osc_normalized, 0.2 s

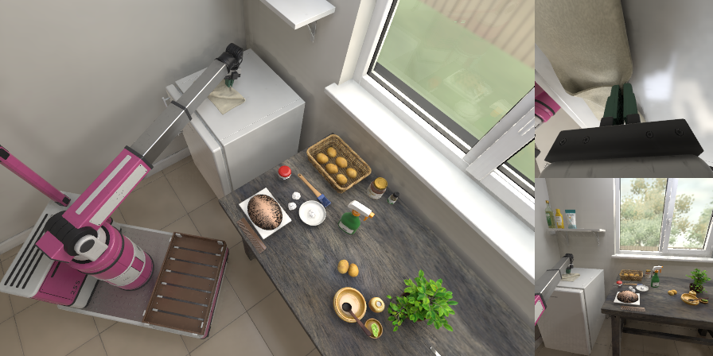R 338 951 40, -21 -20 -96, 70 65 -29, 5. Camera 771 -252 1200, -9 49 -87, 98 18 0

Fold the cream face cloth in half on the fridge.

[0.000, 0.000, 0.000, 0.000, 0.000, 0.000, 0.58]
